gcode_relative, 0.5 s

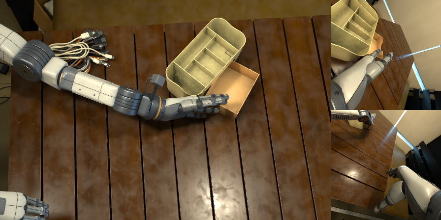R 550 -39 131, 0 0 -100, 79 62 0, 96, tips 15 -12 123, 21 106 124, 4 106 125, -13 107 122, -28 104 102. L 761 403 101, 99 -1 -15, 5 -89 45, 49, tips 69 -87 87, 34 -146 93, 9 -157 98, -23 -145 97, -49 -124 82. Camera 879 44 1266, -19 26 -95, 76 65 2

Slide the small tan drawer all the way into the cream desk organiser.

T2 G91 G1 X-0.1 Y-3.9 Z15.3 A1.3 B0.3 C0.1 S49.6
T2 M100 (middle) -0.9 0.9 0.2
T2 M100 (ring) -0.3 -0.1 -1.0
